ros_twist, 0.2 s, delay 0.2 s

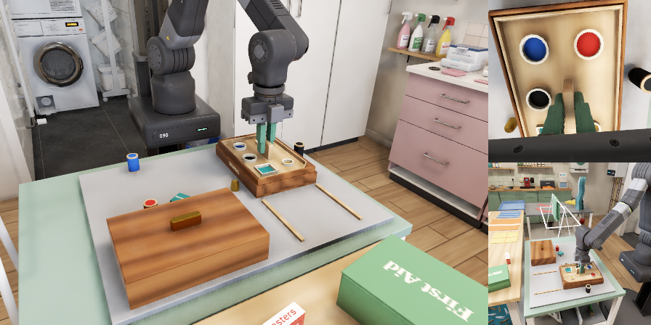R 548 86 69, 0 0 -100, -1 100 0, 12. Base. Camera 1202 -292 435, -79 39 -48, 43 90 2

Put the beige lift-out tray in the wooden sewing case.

twist: {linear: {x: 0.000, y: 0.000, z: 0.000}, angular: {x: 0.00, y: 0.00, z: 0.00}}
gripper: {position: 0.029}
cmd_vel: {linear: {x: 0.000, y: 0.000}, angular: {z: 0.00}}
